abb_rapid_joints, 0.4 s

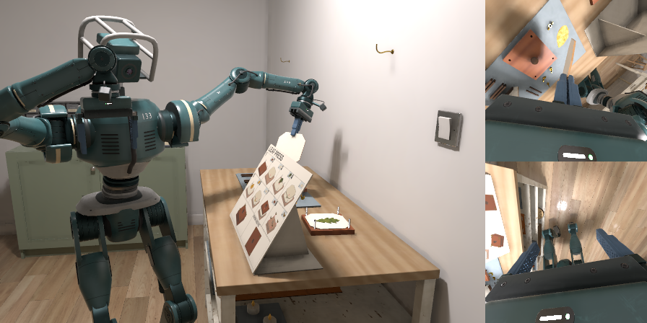R joints 107 32 -70 100 -69 115 -105, 397 -125 334, 0 0 -100, 0 -100 0, 110. L joints 20 125 -65 56 -22 103 -49, 144 673 266, 11 -45 -89, 22 -86 47, 2. Torso joints 368. Base. Camera 1360 -336 516, -83 51 -23, 53 85 0
T_ROB_R: MoveAbsJ [106.6,32.3,-69.6,99.8,-69.3,115.4,-105.3], vmax, fine, tool0;
T_ROB_R: g_MoveTo 110.0;
T_ROB_L: MoveAbsJ [20.3,125.3,-64.8,56.1,-22.4,102.7,-48.8], vmax, fine, tool0;
T_ROB_L: g_MoveTo 1.7;
Set_torso [367.6];
Set_base [0.0,0.0,0.0];

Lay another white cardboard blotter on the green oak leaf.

T_ROB_R: MoveAbsJ [106.5,32.4,-69.6,99.9,-69.4,115.3,-105.3], vmax, fine, tool0;
T_ROB_L: MoveAbsJ [19.1,120.9,-59.9,64.2,-8.2,90.5,-26.2], vmax, fine, tool0;
T_ROB_L: g_MoveTo 0.0;
